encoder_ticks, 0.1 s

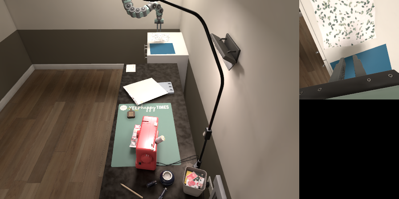R joints -9 5 30 28 68 -38 -53, 531 -23 158, 0 0 -100, 100 -9 0, 24. Torso joints 497. Base. Camera 401 -2539 1148, 0 76 -65, 100 -1 0
1940,2101,2392,2371,2819,1615,1446,24,497,0,0,2048

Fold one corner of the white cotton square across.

1940,2101,2392,2371,2818,1615,1445,24,497,6,26,2048
